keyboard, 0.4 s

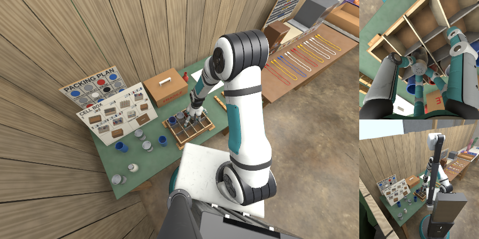R 98 853 427, 0 100 0, -55 0 83, 27, tips 0 -26 146, 89 -29 145, 12 17 147, -11 15 147, -89 -29 145. Base. Camera 965, 0 90 43, 100 0 0

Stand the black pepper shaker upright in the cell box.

> a1 f9 s1 x15
